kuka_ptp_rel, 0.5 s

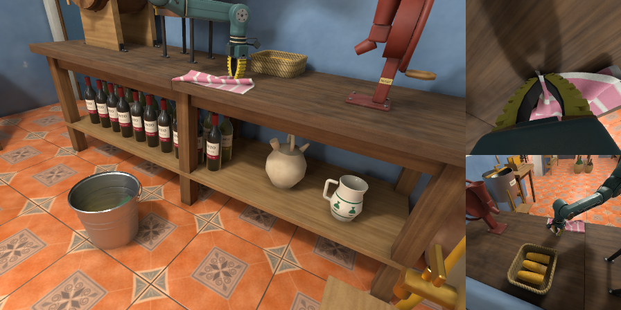R joints -73 -16 20 82 0 -86 -23, 142 262 705, 1 0 -100, 99 11 1, 5. Torso joints 418. Base. Camera 1064 -292 980, -73 45 -51, 49 87 7

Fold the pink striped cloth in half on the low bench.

GRIP(6.5)
